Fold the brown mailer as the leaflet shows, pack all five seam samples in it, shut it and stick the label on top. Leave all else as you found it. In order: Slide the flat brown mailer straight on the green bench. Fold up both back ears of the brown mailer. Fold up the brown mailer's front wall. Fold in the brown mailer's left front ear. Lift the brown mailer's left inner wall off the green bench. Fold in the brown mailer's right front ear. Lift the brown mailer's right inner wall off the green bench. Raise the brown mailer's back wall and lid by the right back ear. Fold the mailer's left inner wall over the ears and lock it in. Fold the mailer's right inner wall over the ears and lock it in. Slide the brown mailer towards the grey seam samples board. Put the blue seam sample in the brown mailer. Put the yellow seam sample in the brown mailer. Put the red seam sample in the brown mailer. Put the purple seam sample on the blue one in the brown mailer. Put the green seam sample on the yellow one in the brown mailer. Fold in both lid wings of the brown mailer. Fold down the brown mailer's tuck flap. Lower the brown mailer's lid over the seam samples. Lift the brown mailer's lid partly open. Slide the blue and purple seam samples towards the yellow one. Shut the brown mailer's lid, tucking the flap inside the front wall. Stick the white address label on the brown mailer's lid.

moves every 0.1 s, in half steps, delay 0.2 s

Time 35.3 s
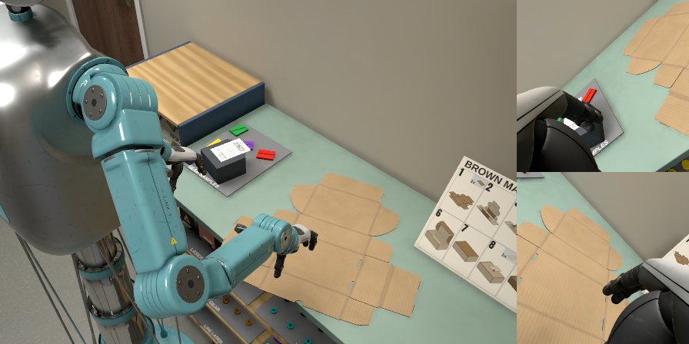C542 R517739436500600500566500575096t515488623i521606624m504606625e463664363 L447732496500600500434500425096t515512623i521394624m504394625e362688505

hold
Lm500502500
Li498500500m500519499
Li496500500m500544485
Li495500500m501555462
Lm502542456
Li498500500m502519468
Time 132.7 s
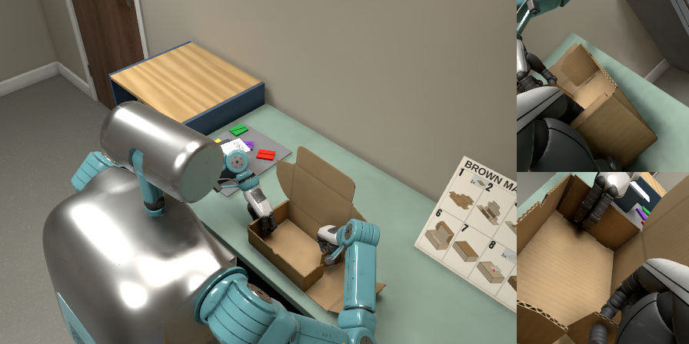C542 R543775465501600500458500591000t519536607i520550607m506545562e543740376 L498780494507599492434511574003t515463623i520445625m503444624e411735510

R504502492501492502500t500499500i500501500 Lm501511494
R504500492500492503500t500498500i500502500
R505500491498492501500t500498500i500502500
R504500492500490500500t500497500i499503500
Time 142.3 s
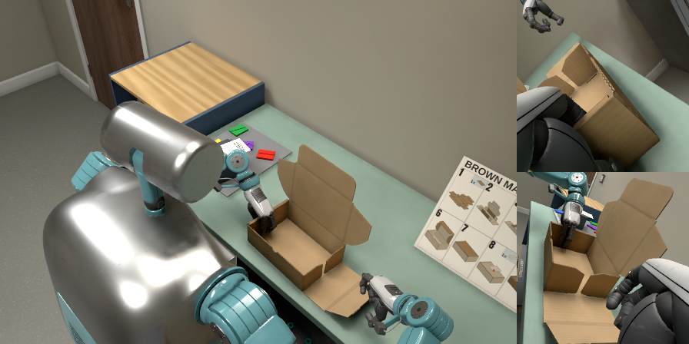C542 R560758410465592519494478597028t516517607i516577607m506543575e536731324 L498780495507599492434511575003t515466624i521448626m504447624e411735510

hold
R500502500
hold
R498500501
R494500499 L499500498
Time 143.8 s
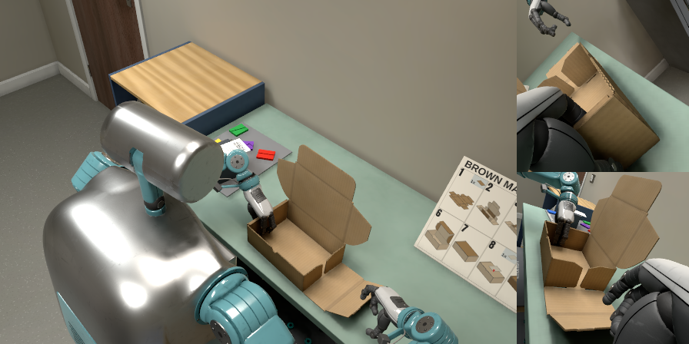C542 R560758409465591520495477597069t517498623i518600624m504565617e536731323 L498780495507599492434511575003t515466624i521448626m504447624e411735510

Rt499496499i502503499m500519500
hold
hold
Ri500501500
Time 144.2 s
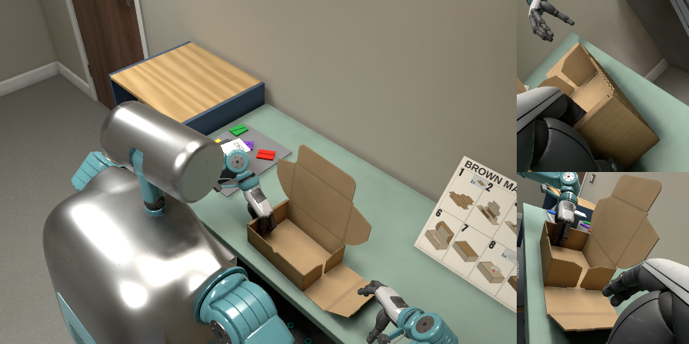C542 R560758409465591520495477597096t516488623i521605624m504605625e536731323 L498780495507599492434511575003t515466624i521448626m504447624e411735510

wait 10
Lt506466484m501512494
hold
hold
hold
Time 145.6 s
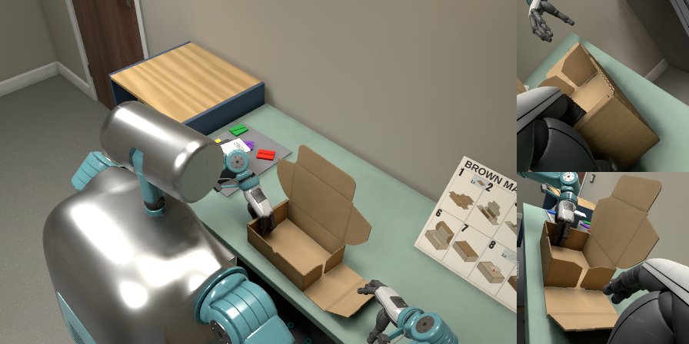C542 R560758409465591520495477597096t516488623i521606624m504606625e536731323 L498780495507599492434511575003t515466624i521448626m502447624e411735510

hold
hold
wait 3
Lm503512493
hold
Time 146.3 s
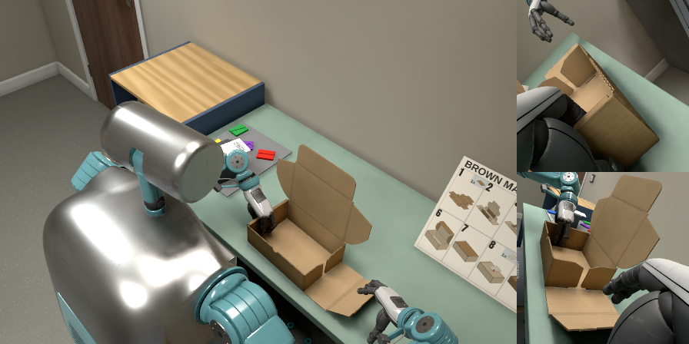C542 R560758409465591520495477597096t516488623i521606624m504606625e536731323 L498780495507599492434511575003t515466624i521448626m501448624e411735510

hold
hold
hold
hold
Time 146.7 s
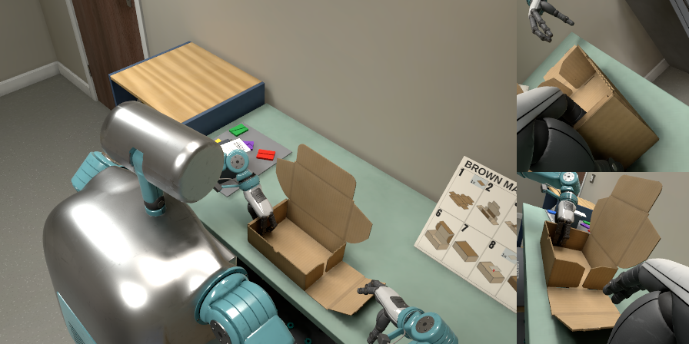C542 R560758409465591520495477597096t516488623i521606624m504606625e536731323 L498780495507599492434511575003t515466624i521448626m501448624e411735510

hold
R514524499501504512500t499510501i500491501m500494500
R529550498502510522500t499516501i500485501m500489500
R526564500503510523500t499516501i500485501m500487500 Lt504466484i498525487m504513493
R514568502500508520500t500513500i500488500m500487500
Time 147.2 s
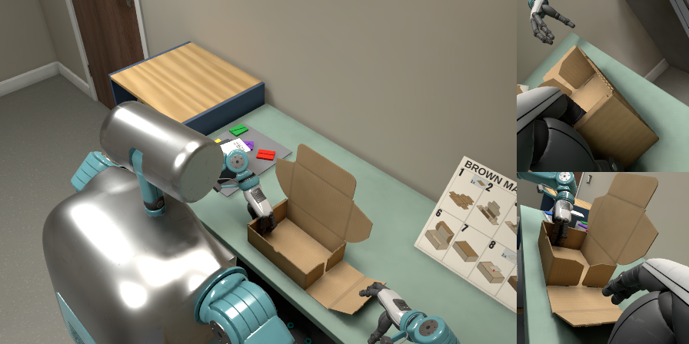C542 R563763409458588522501476597087t515496624i521597625m504601625e536734326 L498780495507599492434511575003t515466624i521448626m501448624e411735510

R501570504496506518500t500512500i500487500m500488500
R495564509495504517500t500507500i500495500m500488500
R480538526t500506500i500495500m500495500
R465508540i500497500m500495500
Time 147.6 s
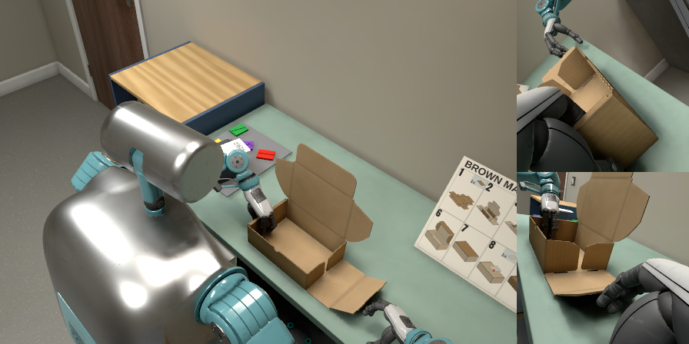C542 R564778410447581523509478597057t515511624i521582625m504585625e535739332 L498780495507599492434511575003t515466624i520448626m501448624e411735510

R462480542501502494500t500503500m501500500
R464460538505504491500t501510499i500492499m500497499
R467450533509504488500t501518497i500488498m500494499
R467448533509504485500t500498500i500501500m500498500
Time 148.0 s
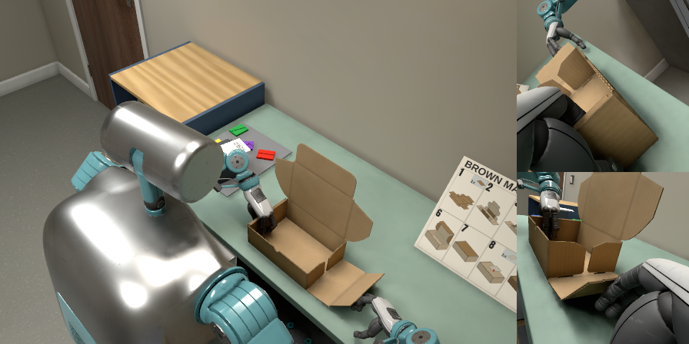C542 R556775419449582525509477597049t515516624i521578625m504581625e532741332 L498780495507599492434511575003t515466624i520448626m501448624e411735510

R466448537510504484500i500507501m500500501
R464454538514502482500i500510502
R468464537515494480500i500507501
R474474535516484482500
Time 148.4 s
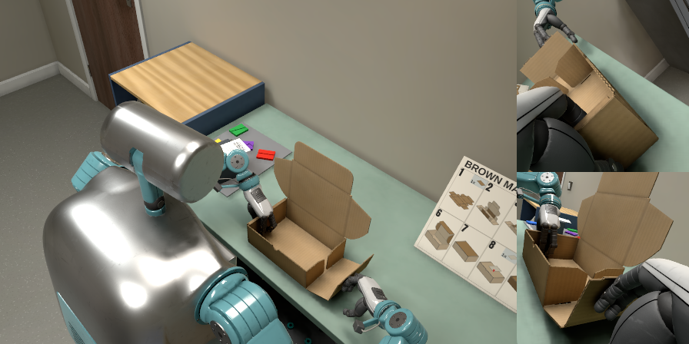C542 R550764427460586532509468594048t515516624i521578625m504579625e530742330 L498780495507599492434511575003t515466624i520449626m502449624e411735510

R477482536515476483500i501504500
R479486534514472482500
R480488536514472482500
R478490537515472483500
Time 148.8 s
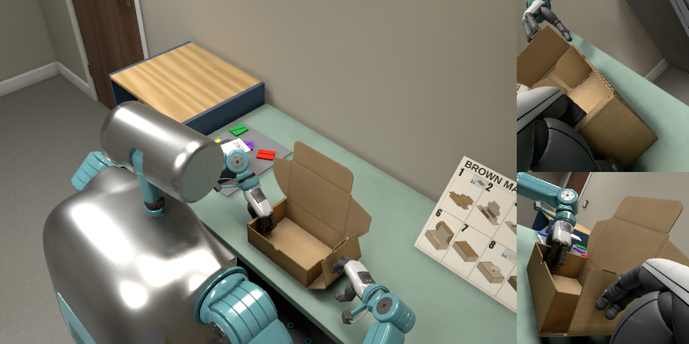C542 R545760435467587536489458590051t515514624i521581626m504579625e532744336 L498780495507599492434511575003t515466624i520449626m502449624e411735510

R475496543515470483500i500501499
R475502545513470485500
R473508547513470487500
R473512547513470490500i500501500 Lt503465484m504513492
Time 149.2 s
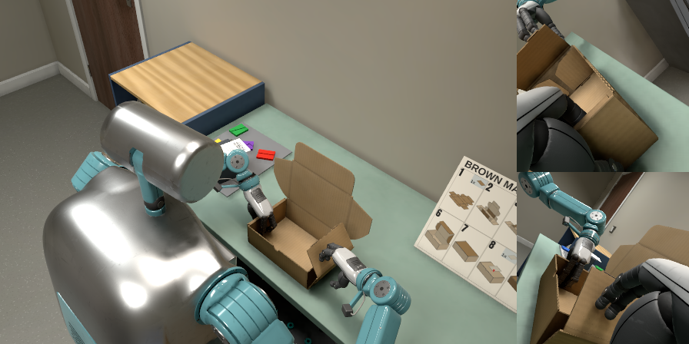C542 R540759444469587538464452580051t515514624i521581625m504579625e535746346 L498780495507599492434511575003t515466624i520448626m502449624e411735510

R473522547511474491500
R475526543508478494500i500499500
R484518525505486496500i500499501
hold
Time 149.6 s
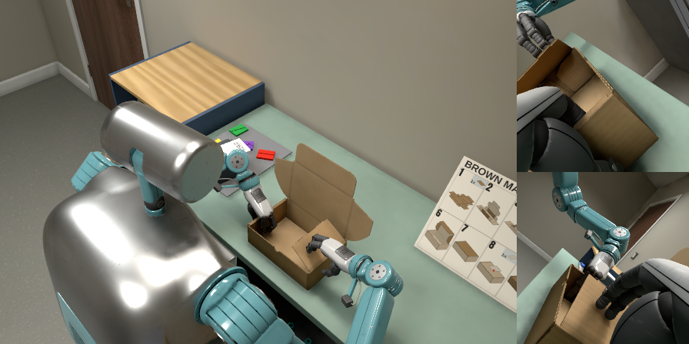C542 R534763453467586539446449567051t515514624i521581625m504578625e535748358 L498780495507599492434510575003t515466624i520448626m501449624e411735510

Ri500498500
Rm500502501
R498504501498500497500t500503501i500497500m500498501
R502512509489496489500t500508500i500492500m500492500
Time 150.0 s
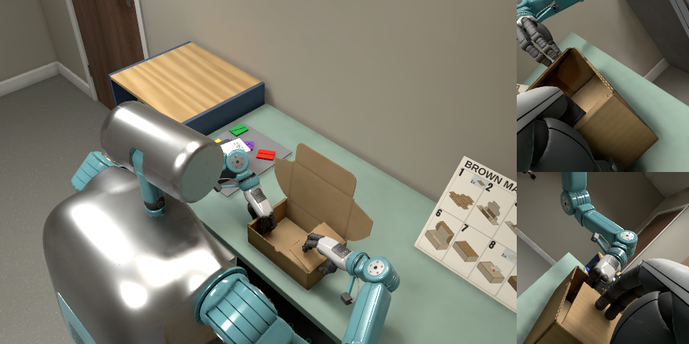C542 R533763454467586539444448565050t515514624i521579625m504579625e535748360 L498780495507599492434510575003t515466624i520449626m501449624e411735510

R505520516478492482500t500501500i500499500m500499500
R508524517476492479500t500506499i500498499m500499499
R505526513476494479500t500508499i500497499m500498499
R503524508476498478500
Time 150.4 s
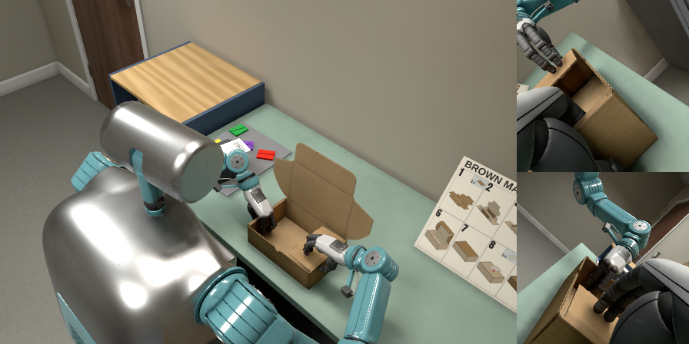C542 R534767456475593527436464568044t515517624i521576625m504577625e539745365 L498780495507599492434510575003t515466624i520448626m501449624e411735510

R501522504478500479500
R500522503484500482500m500497500
R500522500485500487500i500498500m500497500
R500522500486500488500t500504499
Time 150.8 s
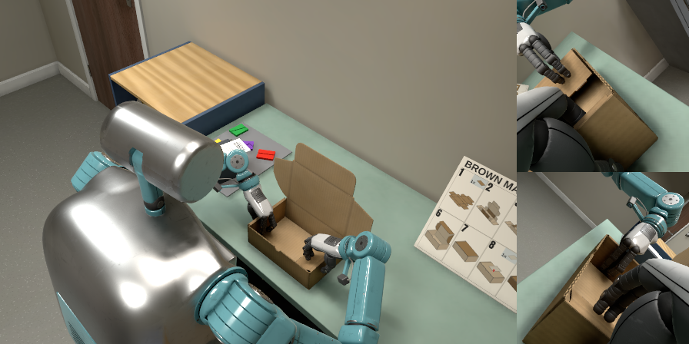C542 R535772457489599512432484571037t515521624i521572624m504574625e542742369 L498780495507599492434510575003t515467624i520448626m501449624e411735510

R500520500490500490500i500497500m500498500
R500518497491500492500t500504500
R500518497491500492500t500504500i500497500m500498500 Lt502465484m504514492
R500518500491500492500t501505500i500496500m500498500
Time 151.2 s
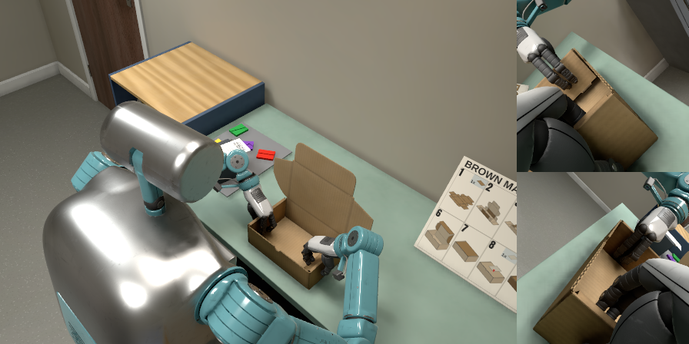C542 R536775456497600503431496572033t515524623i521570624m504572624e542741372 L498780495507599492434510575003t515466624i520448626m501449624e411735510

R498516501492500493500t501506499i499495500m500497500
R498516501492500493500t501508499i499494500m500497500 Lm502512492
R498516501494500492500t500509498i500494499m500496500
R500510500496500495500t500511498i500494499m500496500 Lm501510494
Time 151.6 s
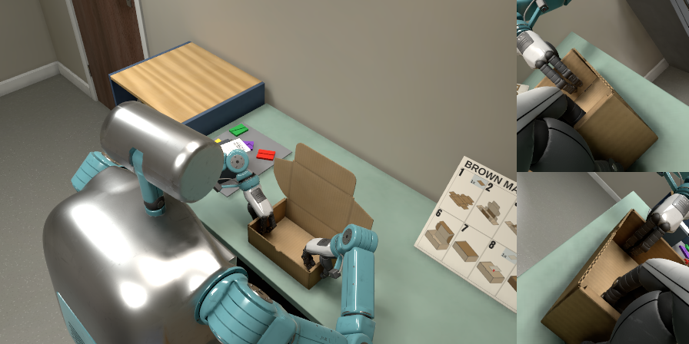C542 R536779456503600497431504572027t516526624i521567625m504569624e542741374 L498780495507599492434510575003t515466624i520448626m504449624e411735510

Rt500512497i500494498m500496499 Lt501465483i498525486m497505498
Rt501513497i500493498
Lm498507496
Rt501515496i500493498m500496499 L502500499m499510495
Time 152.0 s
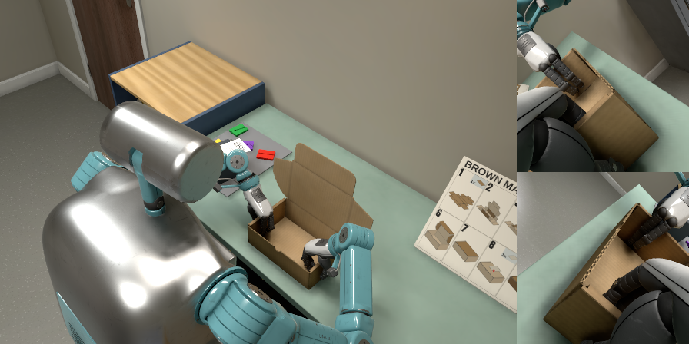C542 R536779456505600495431507572025t516527624i521566624m504567624e542741374 L498780495507599492434510574003t515466624i521448626m506448624e411735510

R500504497501500502500t501517496i499491498
R502504496504500505500t501518495m500495499
R503504495508500507500t501519495i500490498 Lm501511493
R503502495509500508500t501519494i500489497m500494498
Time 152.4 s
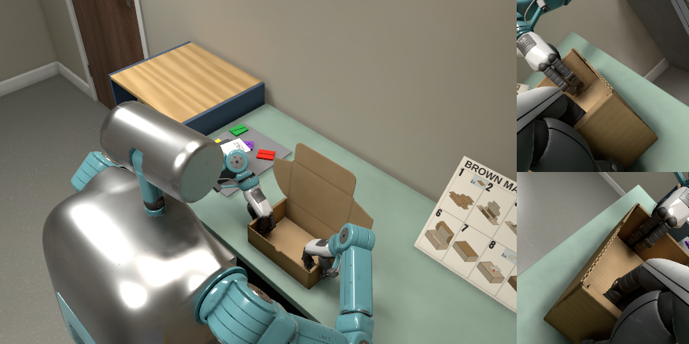C542 R536779456504600496431505572023t515528624i521565624m504567625e542741374 L498780495507599492434511574003t515466624i521448626m503449624e411735510

R503502495510500510500t501519494i500487496m500493497 Lm503513492
R503502495511500511500t501520494i499486496m500492497
R505502496511500511500t502520494i499485495m500491497
R505500496510500510500
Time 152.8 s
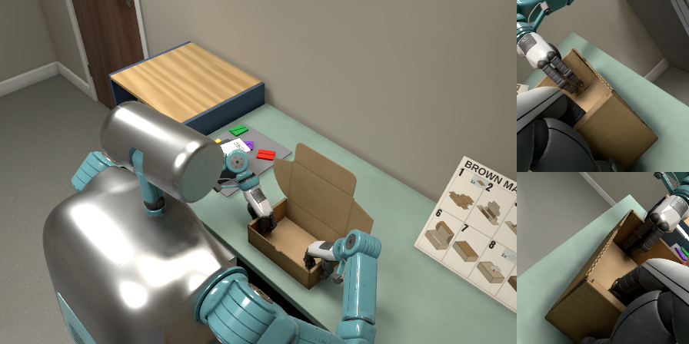C542 R537779455497600504431495572021t515530623i521565625m504567625e542742370 L498780495507599492434511574003t515467624i521449626m503449624e411735510

R503502498t502520493i500485495m501492497 Lm502511493
R502502499504500505500t502520493i500485495m501492497
R498502501501500502500t502520493i500485495 Lm501510494
R498504501499500498500t501520493i499485495m500493498 Lt502465483m500508495
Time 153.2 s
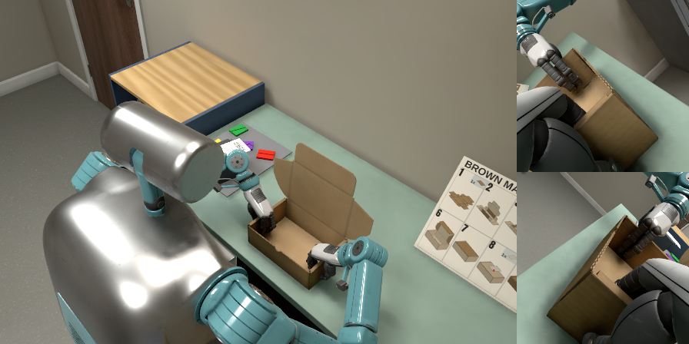C542 R538779454492599508431489572011t516535622i521560624m504562624e541743368 L498780495507599492434510574003t515467624i521449626m505449624e411735510

Rt501520492
Rt501521492i499486495m500495499
R497502502t502523491i499485494m500493498
Rt502524490i499484493
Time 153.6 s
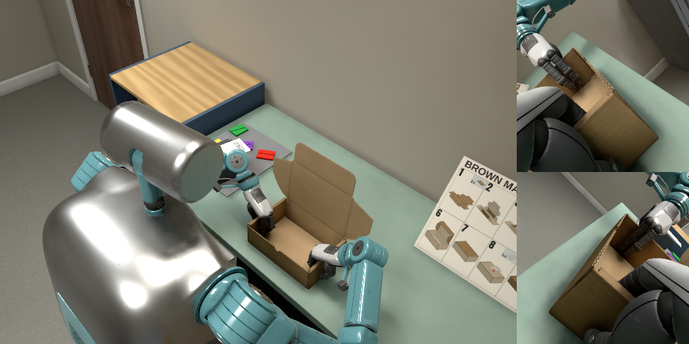C542 R538779454493600507431490572004t516538622i521556624m504558623e541743368 L498780495507599492434510574003t515467624i521449626m506449624e411735510

Rt502525489i499483493m500492497 Lt501473489i498519490m499506497
Rt503526488i499483492 Lt500490497i499507497m500502499
Rt503527487m501492496 Lt500501500i500499500m500499500
Lt500501500i500499500
R497504502 Lt500501500i500498500m500498500
Lt500501499i500498500m501497500
Lt500503499i500492499m501494500
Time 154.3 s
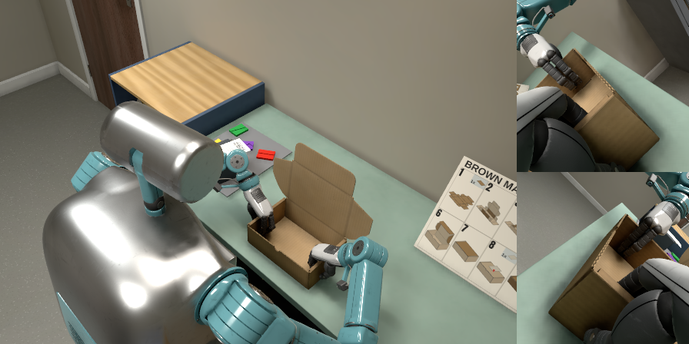C542 R538779454493600507431490572003t516538622i521556624m505557623e541743368 L498780495507599492434511575008t515470625i521447626m506447624e411735510

Lt500508499i500486500m500487501
Lt500511499i500484500m499485501
Lt500508500m498488501
Rt502526488i499482492m500491496 Lt500501501
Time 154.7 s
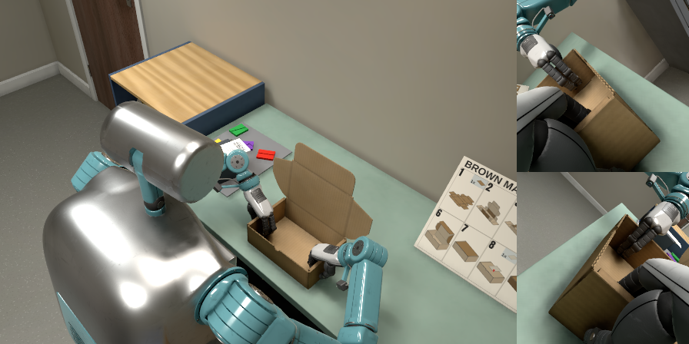C542 R538779454493600507431490572003t516538622i521556624m505557623e541743368 L498780494507599492434511575028t515478624i521434625m506435625e411735510

Lt500497501
hold
hold
hold
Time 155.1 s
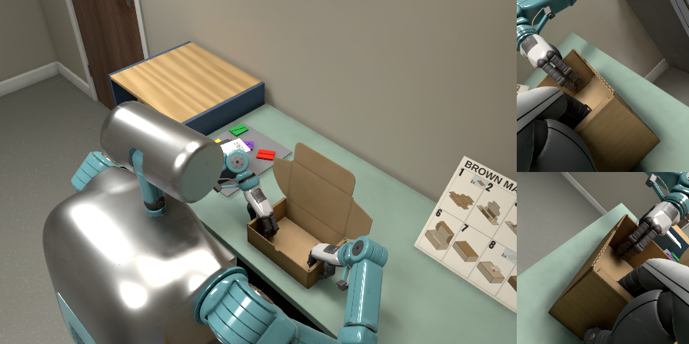C542 R538779454493600507431490572003t516538622i522556624m505557624e541743368 L498780494507599492434511575034t515478625i521429625m505429625e411735510

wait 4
Rm500490495
hold
hold
L500462500
L500424500
L500410500
L503416500
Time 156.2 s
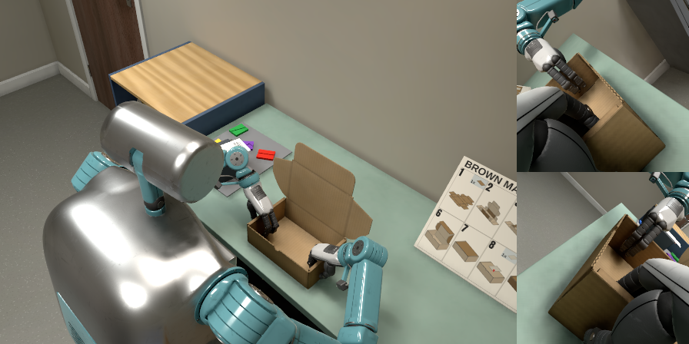C542 R538779455493600507431490572003t516538622i522556624m505557624e541743368 L498772494507599492434511575034t515478625i521429625m505429625e411733512

L521434491501500502500
L543456477504500502500
L566480464504498502500
Rt502525488m500490494 L581494457504498502500
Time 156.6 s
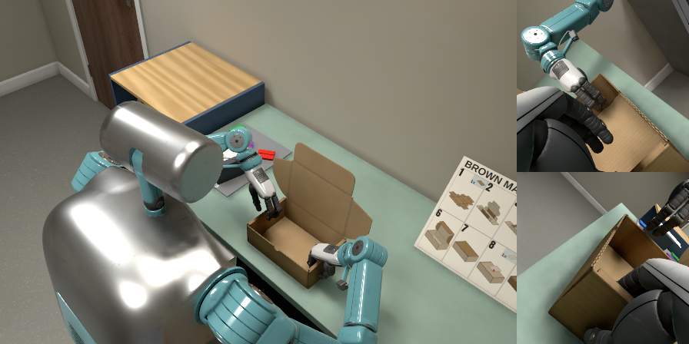C542 R538779455493600507431490572003t516538622i522556624m505557624e541743369 L503758492507600494434509575034t515478625i521429625m505429625e417728515

L587500455507498502500
L587502455508498501500
L585502453506496501500
L585502453506496501500
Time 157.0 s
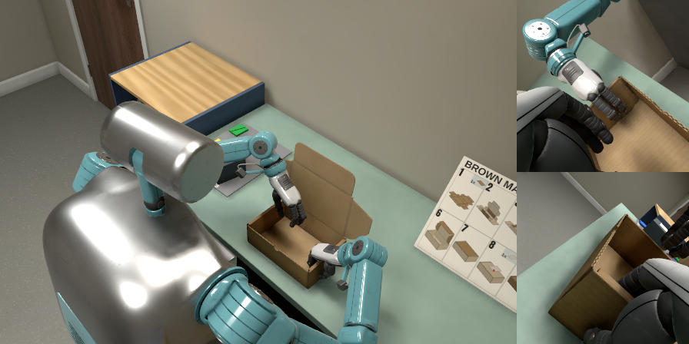C542 R538779455493600507431490572003t516538622i522556624m505557623e541743369 L521757483505600498433504574034t515478625i521429625m505429625e436727509

L588502454507498499500
L581502457507498499500
L550502473
L518500491
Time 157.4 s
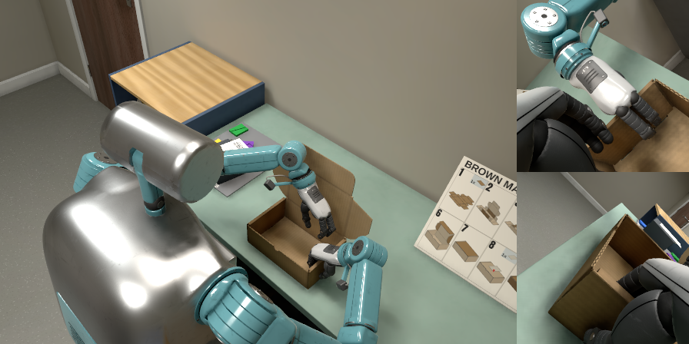C542 R538779455493600507431490572003t516538622i522556624m505557623e541743369 L539758473503600503431500573034t515478625i521429625m505429625e454723500

hold
hold
hold
Rt502524489i498482491m500489494
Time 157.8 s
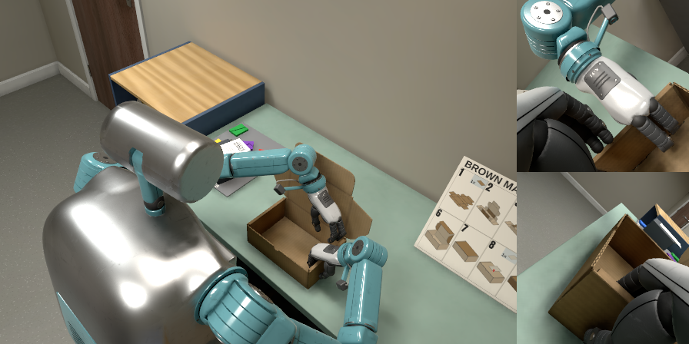C542 R537779455493600507431490572003t516538622i522556624m505557623e541743369 L541757472504600503431500573034t515478625i521429625m505429625e456722498

L506506498500498500500
L518514491501496502500
L519520488501496502500
Rt503526489i491486493 L512522493
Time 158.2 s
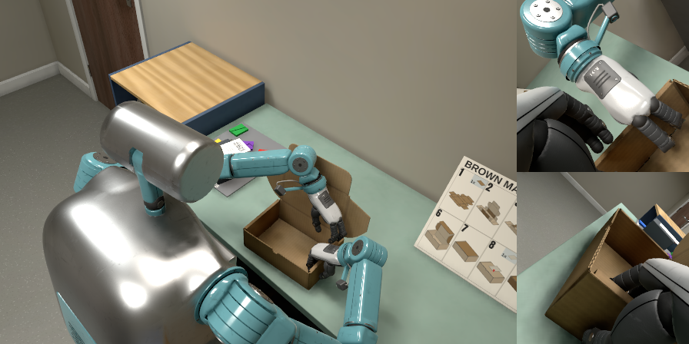C542 R537779455493600507431490572003t516537623i529553623m505557623e541743369 L543759471503600504430500572034t515478625i521429625m505429625e457722497

L503524500
L497520502
Ri495484491m500488493 L497516505
L497516505
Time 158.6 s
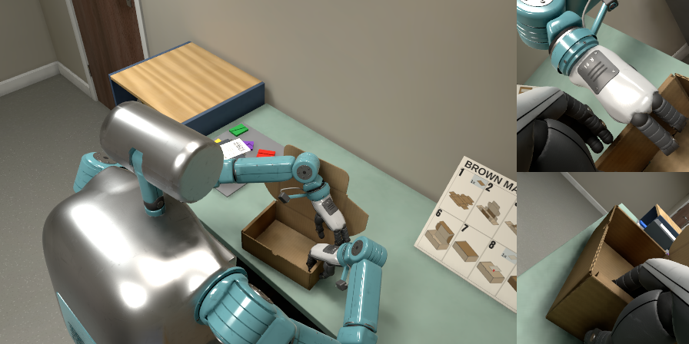C542 R537779454493600507431490572004t515538623i524555624m504558623e541743368 L544763470503600504430500571034t515478625i521429625m505429625e457724495

L497518505i500501500
Rt506525489i502484493m501487493
Lm499500501
hold
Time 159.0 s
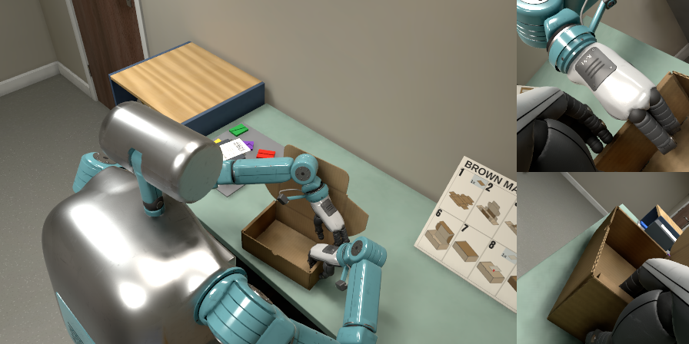C542 R537779454493600507431490572004t514538623i518555623m503558623e541743369 L544764470505600503430501571033t515478625i521429625m504429625e457724495

hold
Rt505519492i502488495m502489494 L495520507
Rt504512496i502493497m502491495 L496522508i501501501
Rt504508498i502496499m502494497 L495522509
Rt502506499i500497499m501495498 L493522508
Rt502503499i500498499m500496498 L495514507i500505500
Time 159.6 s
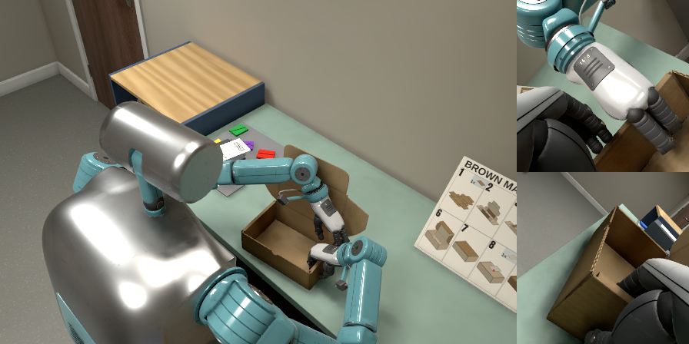C542 R537779454493600507431490572005t515537623i520556624m504558623e541743369 L544765470505600503430501571035t515478625i521426626m504428626e456725495

Rt501503499i500499499m500497499 L495510507m501502499
Rt501502499 L497510505i499506499
Rt501501500i500499500m500497499 Li499507498
Rt501500500i500500501 Li499508499
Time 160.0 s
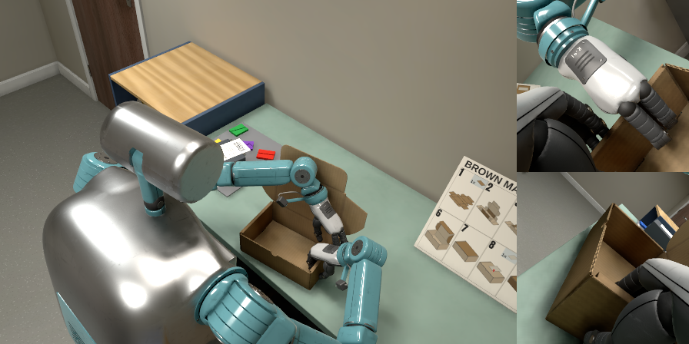C542 R537779455493599507431490572007t515537623i521557624m504560624e541743369 L543767471504600503430500571036t515478625i522426627m504428626e456726495

Rm500498499 L497504505i500507499
Rm500497500 Li500507499
Rt502507498i500495498m500495499 L498498504i500508498
Rt503518493i499487494m500490496 L501490502
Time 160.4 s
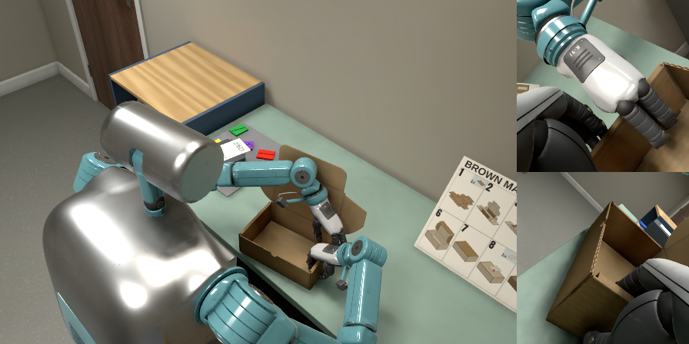C542 R537779455493599507431490572008t515536623i521558625m504561624e541743369 L543767471504600503430500571035t515478625i521427626m504429625e456726495

Rt504529486i499481491m500488495 L504476499
L503460500i500507498
Rt504528486m501488495 L495456504
L486466511i500499500
